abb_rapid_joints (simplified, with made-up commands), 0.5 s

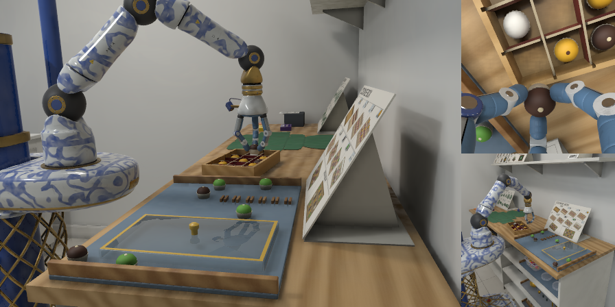R joints -10 37 11 86 -8 57 -6, 558 158 97, 0 0 -100, 87 50 0, 27, tips 0 -20 147, 19 11 146, -19 11 146. Torso joints 505. Base. Camera 729 -1019 307, -20 96 -19, 98 19 -4
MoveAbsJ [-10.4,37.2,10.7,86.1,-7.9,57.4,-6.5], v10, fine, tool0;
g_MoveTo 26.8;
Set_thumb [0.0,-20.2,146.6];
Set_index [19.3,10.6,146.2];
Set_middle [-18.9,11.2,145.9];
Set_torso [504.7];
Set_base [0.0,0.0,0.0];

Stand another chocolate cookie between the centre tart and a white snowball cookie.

MoveAbsJ [-21.8,40.3,12.0,80.7,-8.7,59.7,3.2], v300, fine, tool0;
g_MoveTo 12.1;
Set_thumb [0.0,-13.3,143.7];
Set_index [10.9,5.7,142.5];
Set_middle [-11.1,6.7,142.3];
Set_base [0.1,-0.3,0.0];
